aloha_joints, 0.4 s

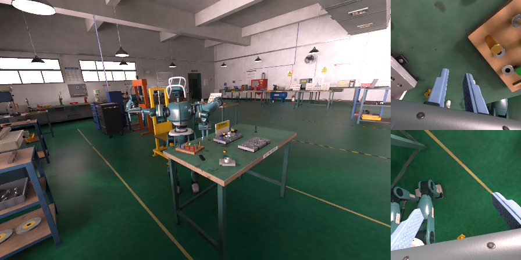R joints 40 102 -6 118 -64 115 -151, 269 -419 266, 0 0 -100, 0 -100 0, 110. L joints 115 34 -123 84 -60 84 35, 486 209 106, -20 1 -98, -10 -99 1, 24. Torso joints 325. Base. Camera 1881 -21 568, -96 10 -27, 12 99 -6
[1.999, 0.588, -2.139, 1.474, -1.051, 1.468, 0.608, 0.22, 0.695, 1.784, -0.106, 2.056, -1.111, 2.002, -2.641, 1.00, 0.325, 0.000, 0.000, 0.000]

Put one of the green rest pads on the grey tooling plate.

[2.025, 0.665, -2.091, 1.759, -1.296, 1.199, 0.474, 0.31, 0.694, 1.784, -0.105, 2.056, -1.111, 2.002, -2.641, 1.00, 0.325, 0.000, 0.000, 0.000]
